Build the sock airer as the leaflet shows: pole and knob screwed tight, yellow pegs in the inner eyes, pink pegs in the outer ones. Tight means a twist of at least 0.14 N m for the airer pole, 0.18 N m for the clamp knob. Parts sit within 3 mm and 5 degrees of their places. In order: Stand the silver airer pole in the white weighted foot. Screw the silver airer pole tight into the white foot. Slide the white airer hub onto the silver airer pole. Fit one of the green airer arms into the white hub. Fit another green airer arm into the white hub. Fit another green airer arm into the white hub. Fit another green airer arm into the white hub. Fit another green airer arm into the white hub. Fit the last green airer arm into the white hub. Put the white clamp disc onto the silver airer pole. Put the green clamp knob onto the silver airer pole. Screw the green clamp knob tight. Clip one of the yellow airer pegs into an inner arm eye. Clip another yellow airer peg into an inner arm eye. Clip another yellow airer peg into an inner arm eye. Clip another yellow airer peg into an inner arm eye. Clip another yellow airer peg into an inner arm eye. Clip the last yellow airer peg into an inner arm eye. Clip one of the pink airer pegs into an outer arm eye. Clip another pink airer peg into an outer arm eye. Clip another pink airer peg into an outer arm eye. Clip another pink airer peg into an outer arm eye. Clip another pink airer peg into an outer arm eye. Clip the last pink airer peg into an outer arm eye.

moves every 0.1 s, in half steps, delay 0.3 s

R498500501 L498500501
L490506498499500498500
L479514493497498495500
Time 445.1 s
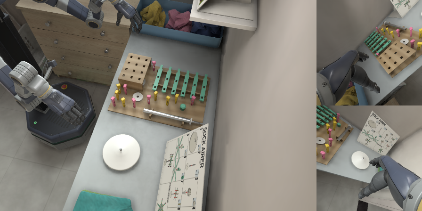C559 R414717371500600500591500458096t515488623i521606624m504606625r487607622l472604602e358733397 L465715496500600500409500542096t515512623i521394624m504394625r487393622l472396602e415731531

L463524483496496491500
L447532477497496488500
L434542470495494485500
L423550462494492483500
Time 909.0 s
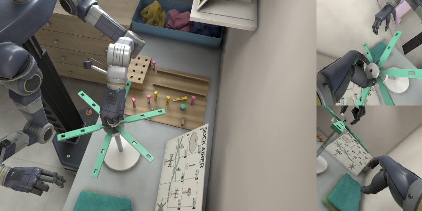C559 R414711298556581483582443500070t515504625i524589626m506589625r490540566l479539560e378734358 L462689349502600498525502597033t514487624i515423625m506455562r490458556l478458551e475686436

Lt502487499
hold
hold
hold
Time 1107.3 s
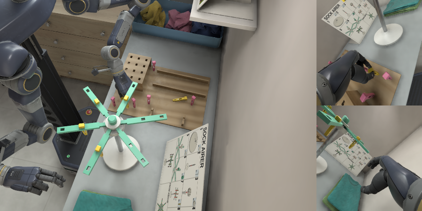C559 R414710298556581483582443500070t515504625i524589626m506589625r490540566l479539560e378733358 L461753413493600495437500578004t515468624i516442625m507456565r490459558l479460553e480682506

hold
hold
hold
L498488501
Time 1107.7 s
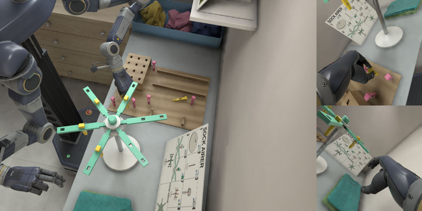C559 R414710298556581483582443500070t515504625i524589626m506589625r490540566l479539560e378733358 L461748413493600495438500578004t515468624i516442625m507456565r490458557l479459552e481680506

L500470500e510472497
L500450500500502500500
L500434500500504500500
L500420500500508500500e509422502
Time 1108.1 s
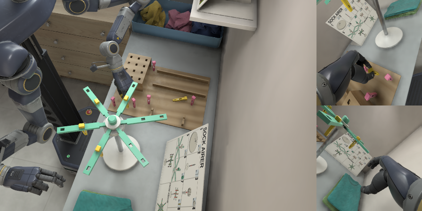C559 R414710298556581483582443500070t515504625i524589626m506589625r490540566l479539560e378733358 L461746413493600494438500578004t515468624i516442625m507456565r490458557l479459552e481679506

L500410500500514500500
L501406498500518500500
L505404494500522500500
L504404493500524500500
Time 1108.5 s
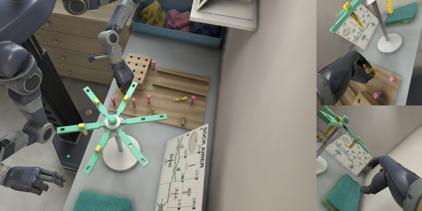C559 R414710298556581483582443500070t515504625i524589626m506589625r490540566l479539560e378733357 L461730413493600495441500581004t515468624i516442625m507456565r490458557l479459552e484666506

L505404490500524500500e478452523
L507404488500524500500e492506517
L506406486501524502500
L509408481501524502500
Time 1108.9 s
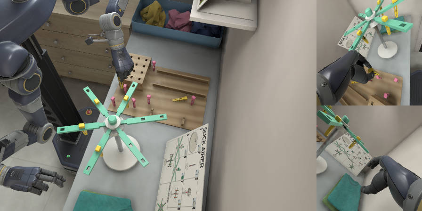C559 R414710298556581483582443500070t515504625i524589626m506589625r490540566l479539560e378733358 L463708411494600496456500590004t515468624i516442625m507456565r490458557l479459552e480644510

L510410470501522502500e521512465
L512414461501518502500
L516422456500516500500
L526438440500512500500
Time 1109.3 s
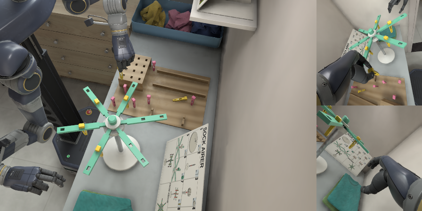C559 R414710298556581483582443500070t515504625i524589626m506589625r490540566l479539560e378733358 L465687407493600498472500596004t515468624i516442625m507456565r490458557l479459552e479643511

L535458425500508500500
L540474415500504500500
L541486413e513486415
L541494413
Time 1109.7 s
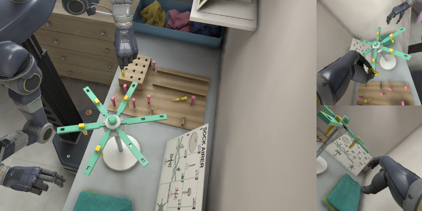C559 R414710298556581483582443500070t515504625i524589626m506589625r490540566l479539560e378733357 L470670395492600498483500599004t515468624i516442625m507456565r490458557l479459552e485642498

L542500415
L539514414
L538524416e496510422
L533534428
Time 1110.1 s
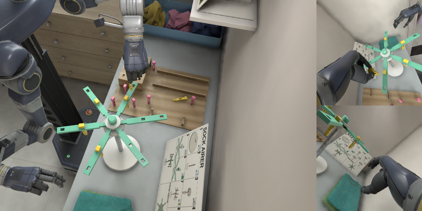C559 R414710298556581483582443500070t515504625i524589626m506589625r490540566l479539560e379732358 L479667376491600499484499599004t515468624i516442625m507456565r490458557l479459552e488640479

L525538443
L517536460
L512528476
L505518490499500498500
